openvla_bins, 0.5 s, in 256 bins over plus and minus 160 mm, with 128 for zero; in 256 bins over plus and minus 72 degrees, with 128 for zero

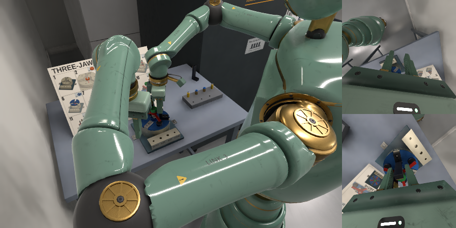R -44 -28 861, 0 75 67, -3 67 -75, 32. L -104 47 559, 1 75 66, -98 -11 14, 28. Base. Camera 685, 0 -75 -67

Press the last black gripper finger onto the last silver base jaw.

129 95 101 128 129 129 75 128 128 128 128 128 128 66 128 128 128
